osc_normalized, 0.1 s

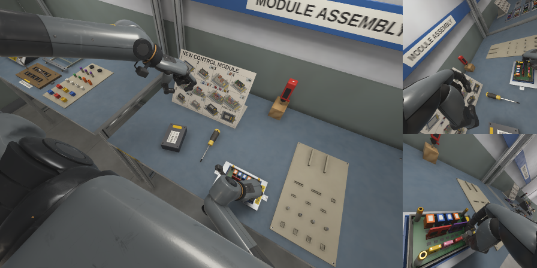R 393 -25 914, 9 -6 -99, 65 -75 10, 0, tips 12 37 122, 25 58 124, 6 45 64, -14 43 56. L 486 329 1225, 0 0 -100, -76 65 0, 16, tips 18 -24 108, 26 -69 109, 6 -44 75, -13 -40 67. Base. Head 29 56. Camera 111 36 1650, 49 27 -83, 48 -88 0

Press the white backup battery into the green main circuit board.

[-0.006, 0.002, 0.023, 0.000, 0.000, 0.000, 0.99, -0.020, -0.072, 0.033, 0.007, 0.068, 0.034, 0.000, 0.000, 0.000, 0.000, 0.000, 0.000, 0.000, 0.000, 0.000, 0.000, 0.000, 0.000, 0.66, 0.000, 0.000, 0.000, 0.000, 0.000, 0.000, 0.000, 0.000, 0.000, 0.000, 0.000, 0.000, 0.000, 0.000, 0.000, 0.000, 0.000]
